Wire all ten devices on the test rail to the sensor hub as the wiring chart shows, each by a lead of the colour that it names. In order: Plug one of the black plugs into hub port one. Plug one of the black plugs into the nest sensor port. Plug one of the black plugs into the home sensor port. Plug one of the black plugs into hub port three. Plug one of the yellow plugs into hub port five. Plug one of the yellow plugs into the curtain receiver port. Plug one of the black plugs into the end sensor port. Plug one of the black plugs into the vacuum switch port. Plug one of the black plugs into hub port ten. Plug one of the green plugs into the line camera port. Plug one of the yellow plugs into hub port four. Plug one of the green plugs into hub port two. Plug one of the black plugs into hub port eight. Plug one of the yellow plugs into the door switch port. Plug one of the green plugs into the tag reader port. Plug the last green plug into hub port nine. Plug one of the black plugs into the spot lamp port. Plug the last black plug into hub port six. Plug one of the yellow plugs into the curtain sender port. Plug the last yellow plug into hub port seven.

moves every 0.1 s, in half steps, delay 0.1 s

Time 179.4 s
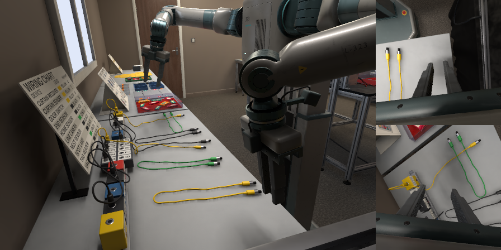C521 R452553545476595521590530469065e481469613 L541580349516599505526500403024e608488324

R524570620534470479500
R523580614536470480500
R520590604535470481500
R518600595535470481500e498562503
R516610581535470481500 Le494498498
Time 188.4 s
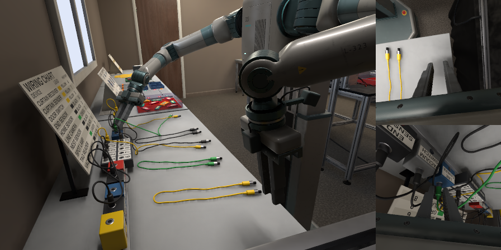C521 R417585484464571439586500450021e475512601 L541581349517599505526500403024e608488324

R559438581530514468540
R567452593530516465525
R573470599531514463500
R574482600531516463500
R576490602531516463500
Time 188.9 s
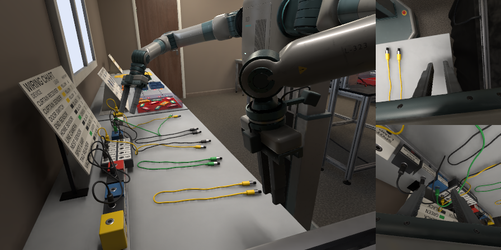C521 R428574502477588458580493440064e477499608 L541580349516599505526500403024e608488324

R576496602530516465500e513464523
R576504602531516463500
R576510602531516463500
R576514602531516463500
R576518602529516462500
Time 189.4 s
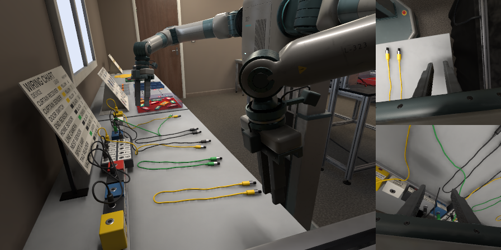C521 R443575522496598480570488429064e480494613 L541580349516599505526500403024e608488324

R577522600529516462500
R575524599531516463500
R575528599530516465500e508500509
R574532598530516465500
R571536598530516465500
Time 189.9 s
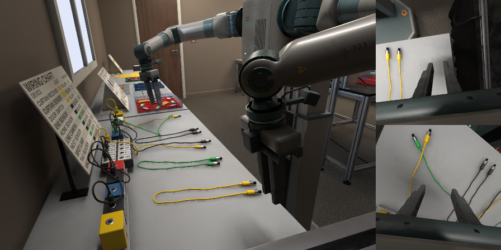C521 R458580543520598500558488419064e483494617 L541580349516599505526500403024e608488324

R571540595530516465500
R570546592531516463500
R568552588530516465500
R560558579530516465500
R550562566530516468500
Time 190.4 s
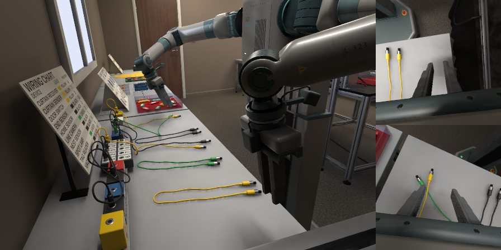C521 R471589562544588516545493411064e485499618 L541580349516599505526500403024e608488324

R536556545525512471500
R521546529519510479500e476528466
R512530514
hold
R503504502503500500500
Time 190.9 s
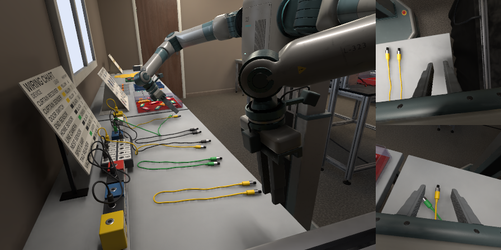C521 R477599570560577523537499407064e481504612 L541581349517599505526500403024e608488324

hold
hold
hold
R503516500500498500461
R504532501500496500500
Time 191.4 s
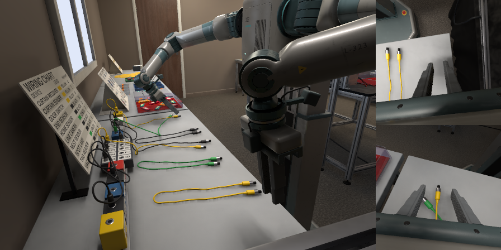C521 R477600570560577524537500407063e481505612 L541580349516599505526500403024e608488324

R504540501
R503536502
R502526501
R502516501
R503508500 L502498501
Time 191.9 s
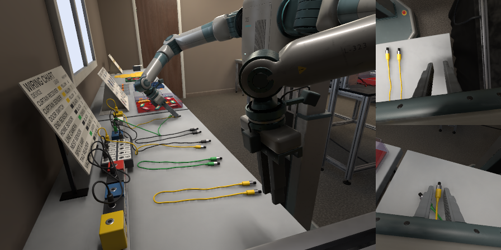C521 R477607570559576525539500408025e480508610 L541580349516599505526500403024e608488324

hold
R502500501
R502500501499500502475
hold
hold
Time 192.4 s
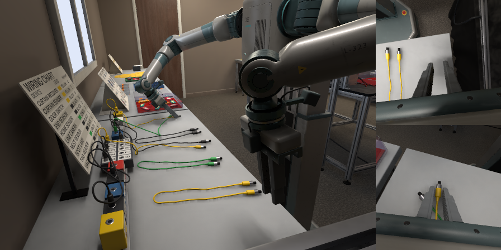C521 R477607570559577525539500408014e480509610 L541580349516599505526500403024e608488324

hold
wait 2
R500466497498500506500
R497432490496502512500
R490398474493504522500
R482382458492504529500e517434533
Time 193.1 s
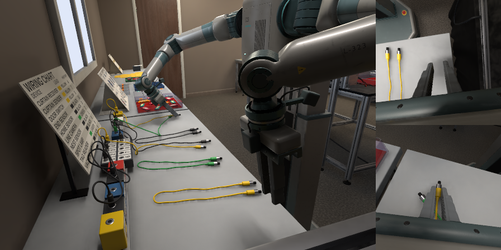C521 R477601569556580524539501408013e482504614 L541581349517599505526500403024e608488324

R473380436493506532500e508436522
R466386420491506534500e496444505
R460398408491506534500e483452487
R454408399490506535500e474456475
R452418392490506535500e463460459
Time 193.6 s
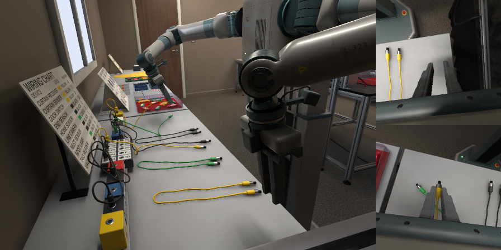C521 R470578554535592517535504406013e482492615 L541581349517599505526500403024e608488324

R448428387490506535500
R447436383490506535500
R445444379489506537500
R441452376489504537500
R440460375489504537500
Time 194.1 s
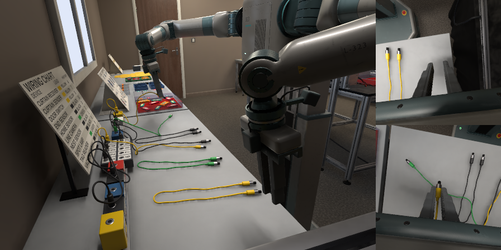C521 R459564530511599510529506405013e473486603 L541580349517599505526500403024e608488324

R439466372489504537500e450480414
R438474371489506537500e451484406 Le494498498
R437480373489506537500e455490402
R434486373489506537500e458494397
R434496373488504539500 Le494498498
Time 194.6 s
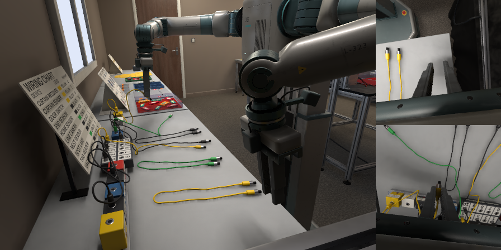C521 R446559503486599503524506403013e463483583 L541581349517599505526500403024e608488324

R433504375488504539500
R431514376488504539500
R429524379491506538500
R428538384491506538500
R430550388489504540500
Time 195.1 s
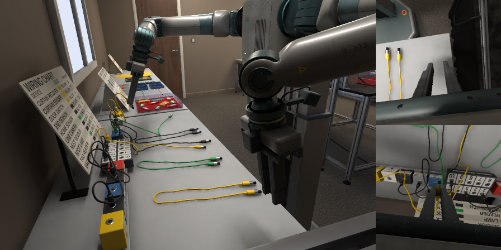C521 R432561477461592497519505402013e457486560 L541581349516599505526500403024e608488324

R430568398489504540500
R433580410489504540500
R440592434491504538500e507588422
R448594452489504537500e512588439
R462584473491504531500e513576460
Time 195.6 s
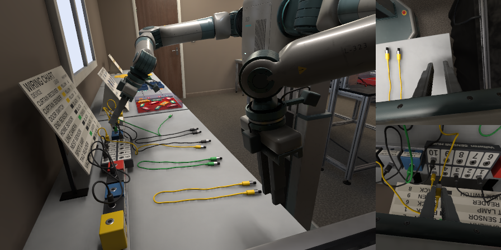C521 R418576457438578493514503401013e457502542 L541581349516599505526500403024e608488324

R477566487492502524500e512562474
R488540499
hold
R499506504500500503500
hold
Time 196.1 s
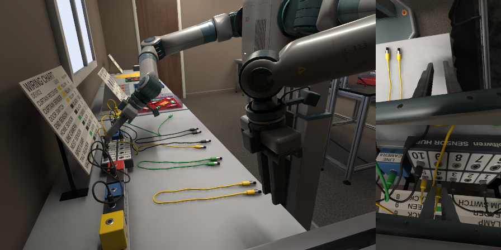C521 R414587454428569491513500401013e459510540 L541581349516599505526500403024e608488324

hold
hold
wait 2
R499498504
hold
hold
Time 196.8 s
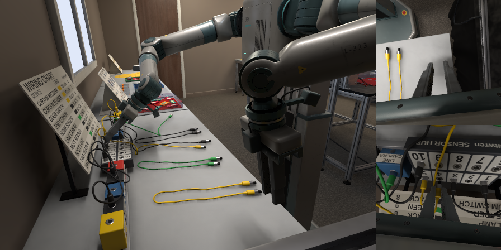C521 R414587454428569491512500401013e459510539 L541581349516599505526500403024e608488324

hold
R504500505
R505504504
R505510504
R503514502
R503518502
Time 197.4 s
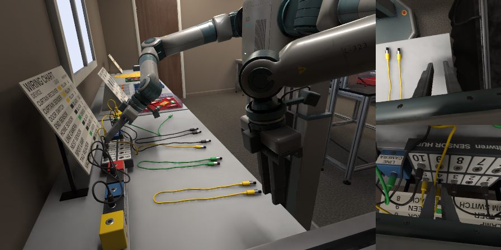C521 R414589454428569491512500401013e459511539 L541581349516599505526500403024e608488324

R503522502
R500526503
R500530503
R500526503
R500522503
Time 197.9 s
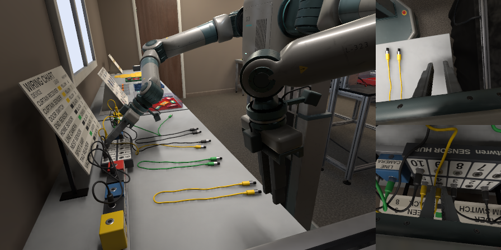C521 R414592454427568491512500401013e460514539 L541580349516599505526500403024e608488324

R500506503
R500496503
R500494503
hold
hold
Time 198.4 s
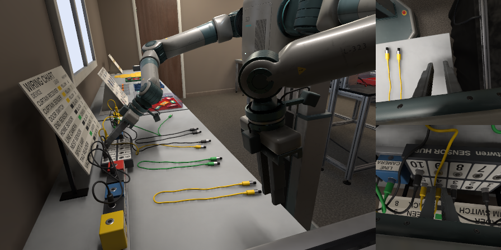C521 R414592454428569491512501401013e460513539 L541581349517599505526500403024e608488324

hold
R502494504499500502510
R502494504499500502508
hold
R502498501
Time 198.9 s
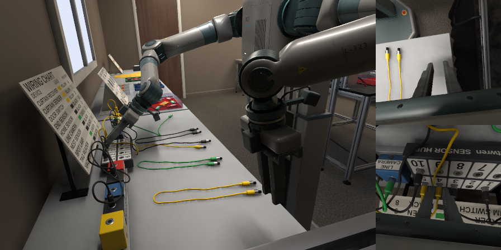C521 R414591454428569491512500401021e460513540 L541580349516599505526500403024e608488324

R510488503501500496500e496484495
R526466502501500486500
R545440514506496476500
R562420531515488471500
R573416556522480469540e485410549
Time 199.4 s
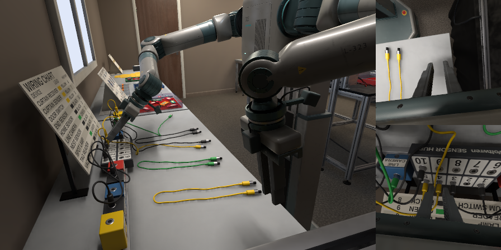C521 R420584456436576492515502401021e458506543 L541581349517599505526500403024e608487324

R576426582526476467540e489410563
R576442602527474465525e496420580
R571460618527474465500e503434591
R567474625527474465500
R564486630527474465500
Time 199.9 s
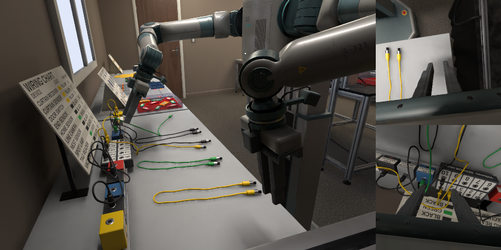C521 R434572476455589497534514407064e457490560 L541581349516599505526500403024e608488324

R561494631527474465500
R560502632528474466500
R556508634528474466500e522476580 Le494500501
R554512636528474466500e524482574
R553516634527476465500e525486570
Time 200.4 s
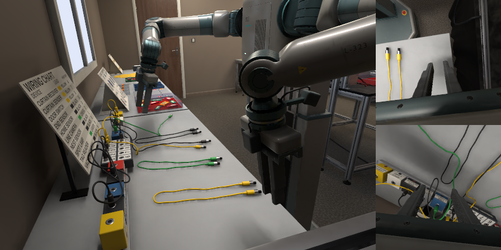C521 R445573502476597509555521419064e461484578 L541581349517599505526500403024e608488324

R553520634527474465500e525492565
R550522635527474465500
R548526634527474465500
R546530634528474466500
R544532633527474468500
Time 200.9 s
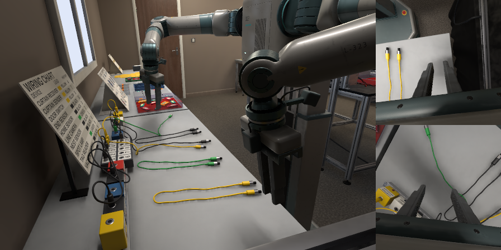C521 R455577530496597525573520435064e467484592 L541581349516599505526500403024e608487324

R544536633527474468500
R544540630527476468500e519516535
R542546629527476468500e516520528
R541550627527474468500e514524524
R539556619527474468500e507530511
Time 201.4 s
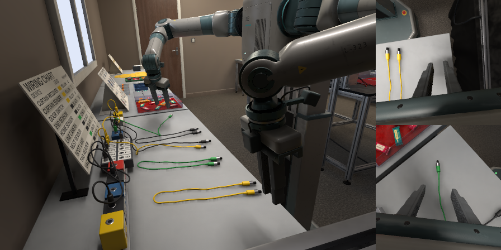C521 R463586556511589544588512453064e471487601 L541581349516599505526500403024e608488324

R534560607527474468500
R526560584525476471500
R517552556520482477500
R511540531512488484500
R506522515
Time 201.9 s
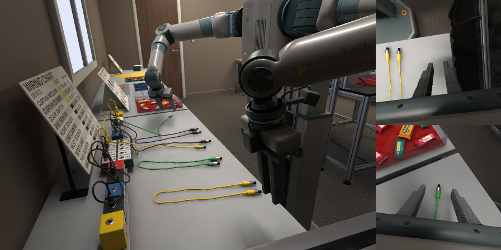C521 R468598572520578560595501468064e470495598 L541580349516599505526500403024e608488324

hold
hold
hold
hold
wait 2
R502500501
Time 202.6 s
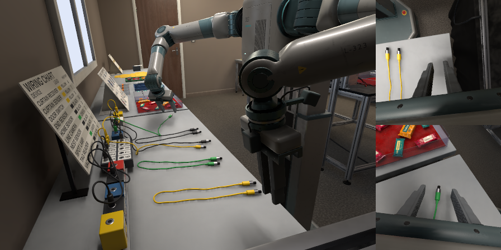C521 R468599573520577561595500469064e470496598 L541580349516599505526500403024e608488324

R503500500
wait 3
R502518501502500501461
R503534502
R503542502
R502536501
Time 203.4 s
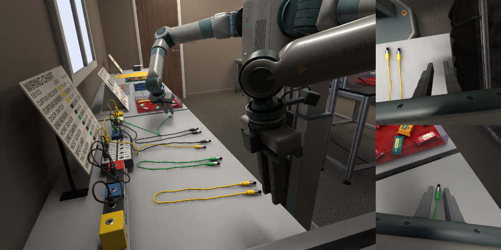C521 R468604573520576561595500469025e469499596 L541580349516599505526500403024e608488324

R502526501
R502516501
hold
hold
hold
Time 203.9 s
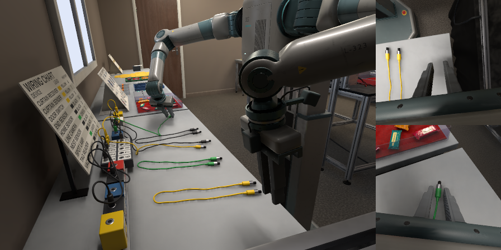C521 R468607573520577561595500469025e469501595 L541580349516599505526500403024e608488324

R502500501500500500475
hold
hold
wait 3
R499468492495504504500
R494436478490508510500e505454519
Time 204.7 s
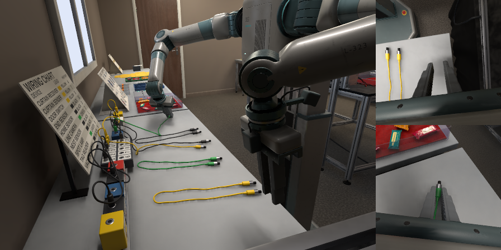C521 R468607573520576561595500469013e469501595 L541581349516599505526500403024e608488324

R485406451483514519500
R478398427480518525500
R471400404478522528500
R466410390477522530500
R462420382474522530500
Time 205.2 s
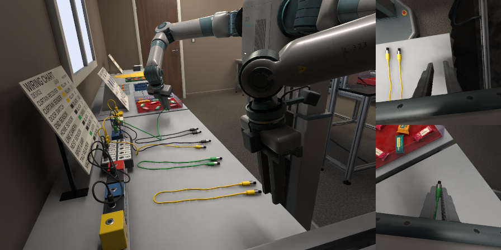C521 R464589560513586549590510458013e470488599 L541580349516599505526500403024e608488324

R461428377473522532500e483460469
R461434374473522532500
R459438370473522532500
R459444367474522530500
R457450366473522532500
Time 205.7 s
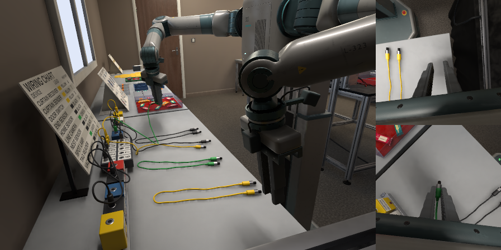C521 R456575533499595531579520442013e466481590 L541580349516599505526500403024e608488324

R457456366473522532500e473482431
R456460365474522533500
R454464363474522533500
R452468362473522532500
R454474363473520532500
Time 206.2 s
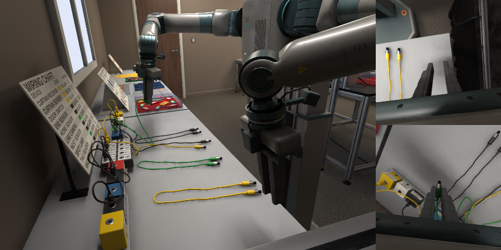C521 R447566505481597516563524426013e460479575 L541581349516599505526500403024e608488324

R452478362473520532500e478506404
R454484360473520532500e480512398
R451490361473522535500e483518398
R451498361473522535500e486530393
R450506362473522535500e491538387
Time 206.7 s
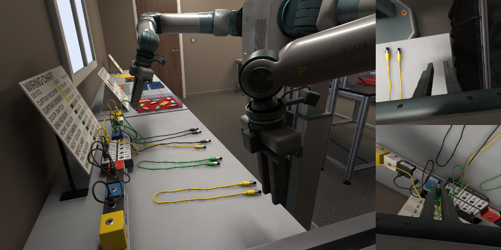C521 R437563475461592503545522413013e456481554 L541581349517599505526500403024e608488324

R448518364473520535500e497548386 Le496498499
R446530367473520535500e502556386
R447550376472520534500 Le494498498
R448566387473520535500
R454584409473520535500
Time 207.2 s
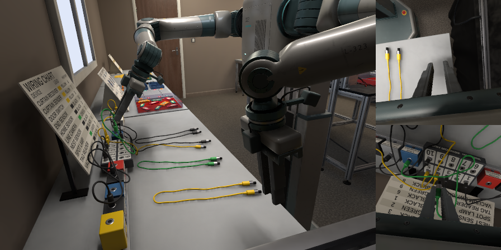C521 R426569447441580494527513404013e457493531 L541581349516599505526500403024e608488324

R463592433474520533500
R474584462478516528500
R483566482484512521500
R491540495490506513500e513542483
hold
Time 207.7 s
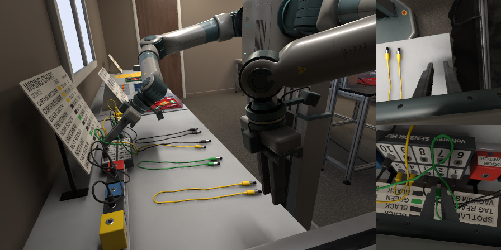C521 R419585435426566491513501401013e462511521 L541581349516599505526500403024e608488324

R500506503
hold
hold
hold
hold
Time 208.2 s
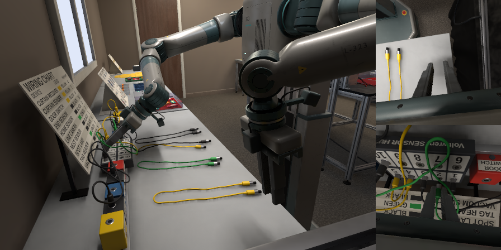C521 R419587435425565491513500401013e462511520 L541581349516599505526500403024e608487324

hold
R501498506
hold
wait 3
R502500504500500503500
R503504502499500504500
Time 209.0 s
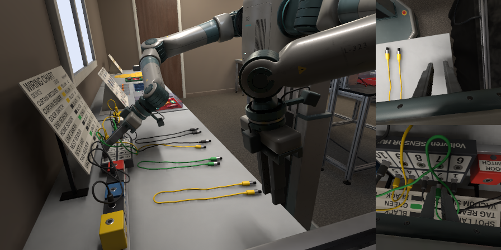C521 R419587436424565491513501401013e462511521 L541581349516599505526500403024e608487324

R503510502
R503512502
R502514504
R500516503
hold
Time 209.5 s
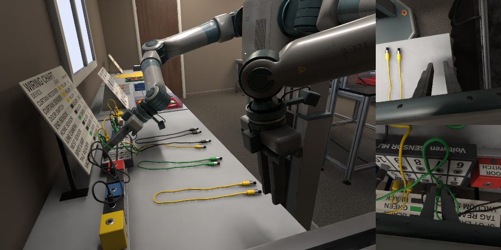C521 R419590436423563491513500401013e463513520 L541580349516599505526500403024e608487324

R500510503
R500506503500500500500
hold
hold
hold
R500510503
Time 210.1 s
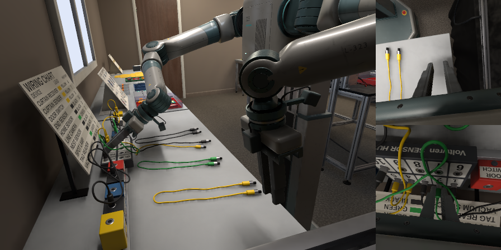C521 R419590436423563491512500401013e463514520 L541581349516599505526500403024e608487324

R500516503
R500522503
R500524503
R500524503
R500516503
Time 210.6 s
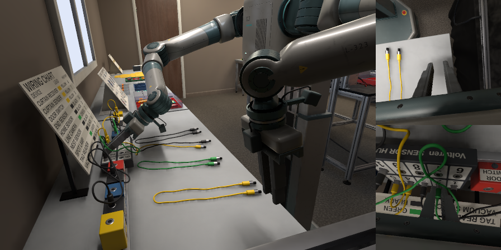C521 R419592436422562491512501401013e464516520 L541580349516599505526500403024e608487324

R500504503e499496494
R500496503e497490498
R500494503
hold
R500492503
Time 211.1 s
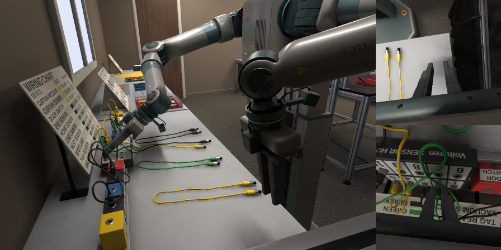C521 R419592436423563491513501401013e463514520 L541581349517599505526500403024e608488324

hold
hold
R500494503499502502510
R500494503499502502509
R503496502
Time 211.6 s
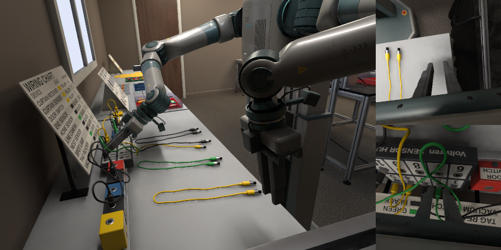C521 R419591436423563491512500401023e463514520 L541580349516599505526500403024e608488324

hold
R506496502501500498500
R519478505502500491500
R538456507502500481500
R560432514504500468500e483444519
